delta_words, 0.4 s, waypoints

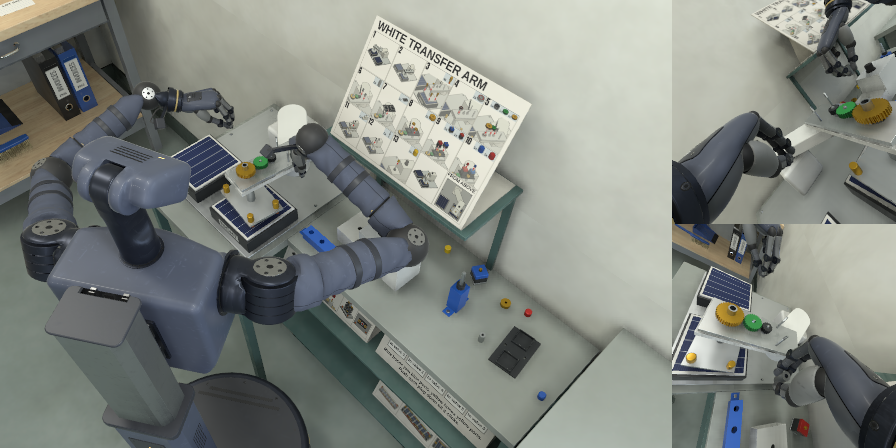R -108 1115 1071, 0 100 0, -26 0 97, 6, tips 15 35 124, 24 55 125, 6 56 125, -10 43 56, -22 41 51. L -314 1114 1247, 51 86 9, -85 51 -14, 0, tips 15 -41 124, 23 -50 125, 7 -50 125, -10 -41 61, -22 -40 55. Base. Camera 2101, -1 78 62, 100 2 0

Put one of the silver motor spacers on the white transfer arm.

R left 49 up 34 away 80 tipaway 0 close 6t500510496i499495498m500496498r500500500l501499501 L right 0 tipaway 0t500496499i499502499m500502499r500500501l500500500 B500500501
